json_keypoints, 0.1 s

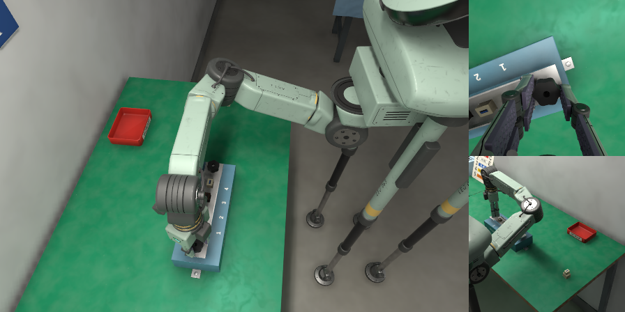R 632 315 101, 0 0 -100, 49 87 0, 33. Base. Camera 528 599 857, 1 -58 -81, -100 1 -2
{"arm": {"points": [632.5, 314.8, 221.3, 619.2, 291.8, 101.4, 645.2, 337.6, 101.2]}, "base": [0.0, 0.0, 0.000]}

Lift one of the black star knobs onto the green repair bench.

{"arm": {"points": [632.3, 315.6, 222.3, 632.4, 305.2, 102.3, 631.9, 325.2, 102.3]}, "base": [0.1, 0.0, 0.000]}
